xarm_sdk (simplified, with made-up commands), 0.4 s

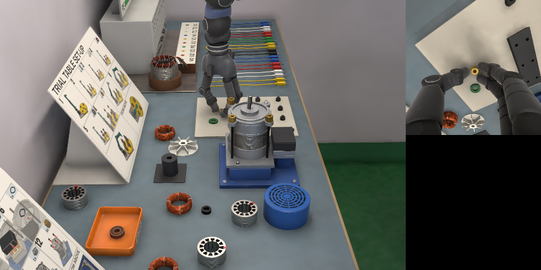R 824 -413 31, -3 1 -100, -97 23 3, 15, tips 0 -19 176, 15 19 178, -15 18 178. Base. Camera 383 782 727, 33 -78 -53, -93 -37 -3
arm.set_servo_cartesian([823.9, -412.5, 30.9, 178.1, 0.1, -103.4])
arm.set_gripper_position(85)
arm.move_thumb(0.0, -19.5, 176.5)
arm.move_index(15.2, 18.5, 178.3)
arm.move_middle(-15.2, 18.1, 178.0)
base.move(0.0, 0.0, 0.0)

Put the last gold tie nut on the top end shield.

arm.set_servo_cartesian([823.0, -412.7, 28.4, 177.7, 0.1, -103.4])
arm.set_gripper_position(18)
arm.move_thumb(0.0, -13.1, 176.4)
arm.move_index(15.2, 10.7, 178.4)
arm.move_middle(-15.2, 11.5, 178.1)
base.move(0.1, 0.0, 0.0)
